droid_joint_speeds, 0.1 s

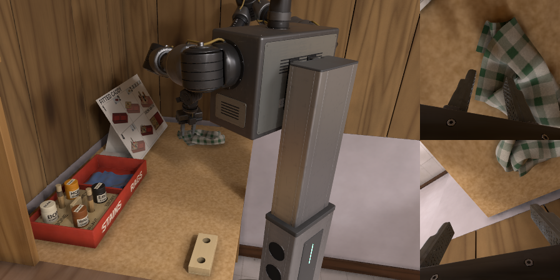R joints 111 9 -128 130 -73 -4 91, 418 -225 192, 15 -36 -92, 92 39 0, 110. L joints 84 -13 -120 64 -52 -8 -26, 570 -84 50, 27 -12 -96, -29 -96 4, 40. Torso joints 861. Base. Camera -571 807 683, 67 -61 -42, -66 -75 3

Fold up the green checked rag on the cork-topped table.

[-0.01, -0.02, 0.00, -0.02, 0.00, 0.01, 0.00, 0.00, -0.24, 0.02, 0.09, -0.22, 0.03, -0.13, -0.26, 0.64, 0.003, 0.000, 0.000, 0.00]
